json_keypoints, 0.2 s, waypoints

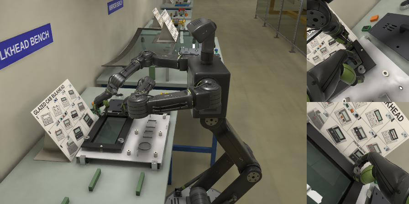R 589 -85 81, 0 1 -100, 100 8 0, 19, tips 13 29 124, 26 61 125, 6 64 125, -10 43 56, -22 42 51. L 417 -60 96, 0 0 -100, -97 25 0, 45, tips 15 -17 124, 24 -76 125, 6 -76 125, -10 -41 66, -22 -39 59. Base. Camera 291 1362 846, 0 -90 -43, -100 1 -1
{"right": {"points": [588.8, -86.3, 201.2, 569.8, -87.0, 81.1, 608.4, -83.9, 81.2], "thumb": [12.9, 29.0, 124.4], "index": [25.7, 60.9, 125.3], "middle": [6.2, 64.5, 125.4], "ring": [-10.0, 43.4, 56.1], "little": [-21.5, 41.6, 51.2]}, "left": {"points": [417.1, -60.0, 215.7, 385.8, -51.8, 95.7, 448.4, -68.2, 95.7], "thumb": [15.0, -16.6, 124.0], "index": [23.8, -76.2, 125.3], "middle": [6.1, -76.5, 125.0], "ring": [-10.0, -40.6, 65.8], "little": [-21.7, -39.3, 59.1]}, "base": [0.0, 0.0, 0.000]}

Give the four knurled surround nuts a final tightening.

{"right": {"points": [589.9, -85.4, 199.5, 580.2, -85.4, 79.4, 600.2, -83.6, 79.5], "thumb": [23.1, 60.5, 111.3], "index": [20.8, 42.8, 118.2], "middle": [5.3, 45.0, 116.2], "ring": [-10.0, 43.5, 56.0], "little": [-21.2, 41.2, 51.3]}, "left": {"points": [419.7, -60.0, 209.2, 388.4, -51.4, 89.2, 450.9, -68.0, 89.2], "thumb": [15.5, -16.1, 124.1], "index": [23.8, -76.5, 125.3], "middle": [7.0, -75.8, 125.1], "ring": [-10.0, -40.6, 65.7], "little": [-21.5, -39.3, 59.1]}, "base": [0.2, 0.1, 0.001]}
